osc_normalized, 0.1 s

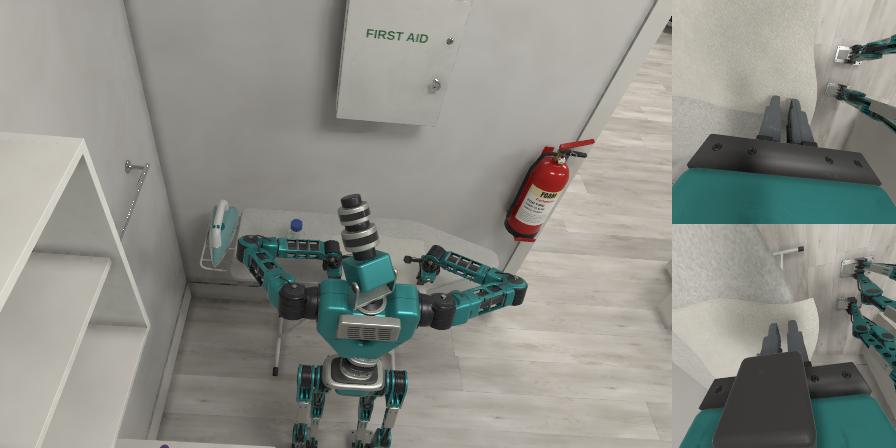R 394 -264 914, 16 5 -99, -99 -1 -16, 14. L 385 67 912, 15 -20 -97, -99 4 -16, 14. Camera -799 196 2576, 66 -5 -75, 2 -100 9

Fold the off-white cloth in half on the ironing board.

[-0.020, -0.011, 0.006, 0.025, -0.057, 0.006, 0.62, -0.021, 0.014, 0.005, -0.096, -0.054, -0.032, 0.62]
